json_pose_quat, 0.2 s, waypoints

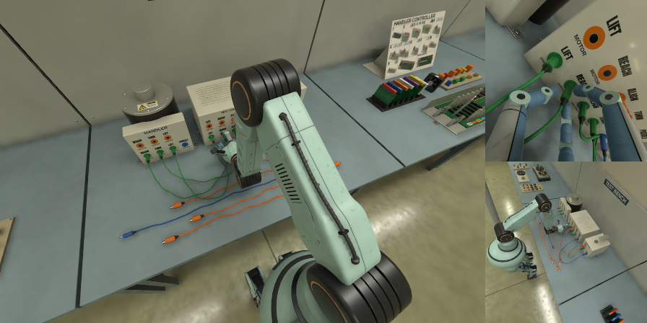R 581 43 48, 97 1 -25, 13 -86 49, 28, tips 0 -22 146, 19 11 146, -19 11 146. Base. Head -22 55. Camera 39 183 670, 53 -22 -82, -38 -93 0
{"arm": {"position": [0.581, 0.043, 0.048], "rotation": [0.158, 0.762, 0.207, 0.593], "gripper": 0.028, "thumb": [0.000, -0.022, 0.146], "index": [0.019, 0.011, 0.146], "middle": [-0.019, 0.011, 0.146]}, "base": [0.000, 0.000, 0.000], "head": [-0.385, 0.961]}

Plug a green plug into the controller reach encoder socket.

{"arm": {"position": [0.582, 0.044, 0.049], "rotation": [0.158, 0.761, 0.207, 0.594], "gripper": 0.023, "thumb": [0.000, -0.018, 0.146], "index": [0.015, 0.009, 0.146], "middle": [-0.015, 0.008, 0.146]}}
